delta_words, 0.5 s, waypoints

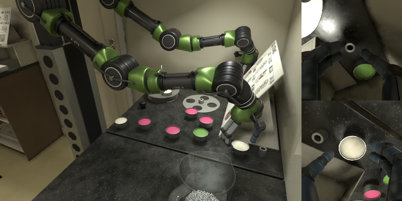R 259 444 504, 0 100 0, -99 0 -16, 65, tips 0 -42 145, 12 41 146, -12 40 147. L 474 443 994, 0 100 0, 88 0 47, 32, tips 0 25 145, 12 -24 146, -12 -24 146. Base. Camera 1353, -4 48 88, 100 7 0

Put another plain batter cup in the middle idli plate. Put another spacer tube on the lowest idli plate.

R right 1 down 13 open 1t500500500i500500500m500500500 L right 1 down 22 near 1 tipaway 0 open 1t500500500i500500500m500499500 B500500500
